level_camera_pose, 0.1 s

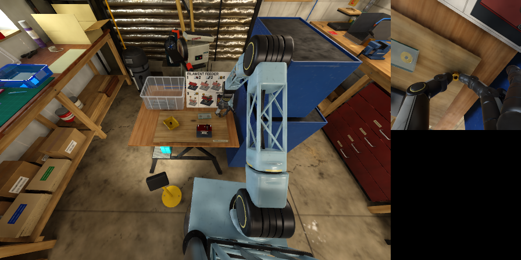R 227 833 737, 0 100 0, 91 0 41, 11, tips 0 -19 175, 30 114 165, 0 16 177, -30 111 168. Camera 870, 0 82 57, 100 0 0
R557708434500600500591500541011t500500500i500500500m500500500r500500500

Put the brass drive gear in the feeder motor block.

R557708434500600500591500541000t500516493i500492505m500475488r500498501
